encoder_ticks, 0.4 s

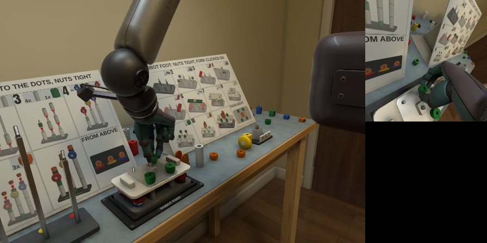R joints -2 65 32 104 86 -63 -25, 494 107 77, 0 0 -100, 56 -83 0, 13, tips 14 32 124, 24 60 125, 6 60 125, -10 42 57, -22 42 52. Torso joints 867. Base. Camera 52 398 329, 71 -63 -31, -68 -73 -6
2027,2786,2412,3233,3021,1332,1762,13,14,32,124,24,60,125,6,60,125,-10,42,57,-22,42,52,867,0,0,2048

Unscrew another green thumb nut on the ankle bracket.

2156,2729,2339,3386,2375,1619,1625,0,16,45,120,22,53,123,6,57,123,-10,43,56,-22,42,51,866,0,0,2048
